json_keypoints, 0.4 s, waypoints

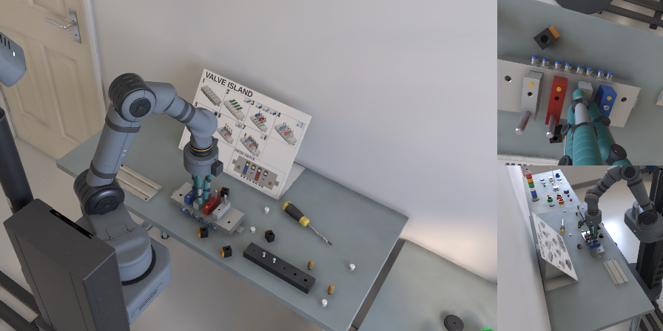R 403 20 932, 0 0 -100, -83 56 0, 14. Base. Camera -434 -606 2087, 63 35 -69, 55 -83 7
{"arm": {"points": [402.9, 20.4, 1051.6, 417.5, 10.5, 931.7, 389.0, 29.7, 931.6]}, "base": [0.0, 0.0, 0.000]}

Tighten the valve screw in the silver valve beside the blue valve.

{"arm": {"points": [402.9, 20.4, 1051.4, 419.7, 25.6, 931.5, 387.0, 15.0, 931.4]}, "base": [0.0, -0.1, 0.000]}
